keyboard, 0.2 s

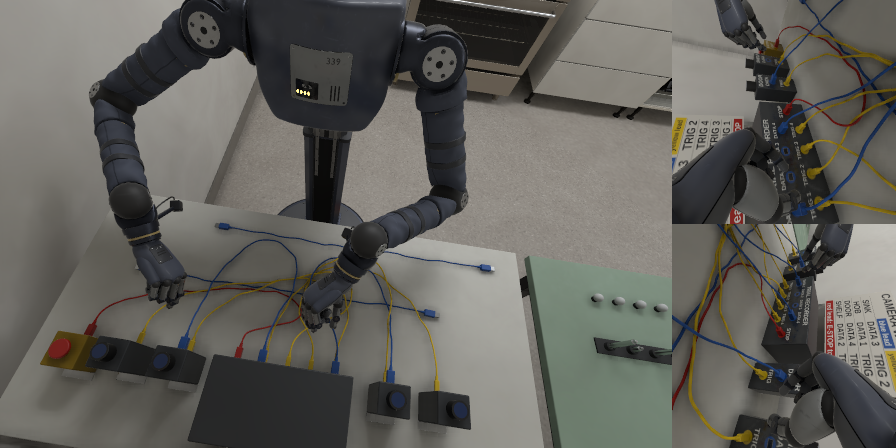R -331 719 198, -31 77 -55, 87 -1 -50, 14, tips 15 27 125, 15 68 126, 7 43 73, -10 40 65, -21 40 59. L 23 718 146, 12 77 -62, 98 1 20, 14, tips 16 -26 125, 15 -68 125, 6 -44 74, -10 -40 66, -21 -39 60. Base. Camera 850, 6 87 49, 100 -7 0

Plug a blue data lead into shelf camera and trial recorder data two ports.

R> a14 f3 w16 e8 little 0 -1 1 L> d35 f3 w9 q8
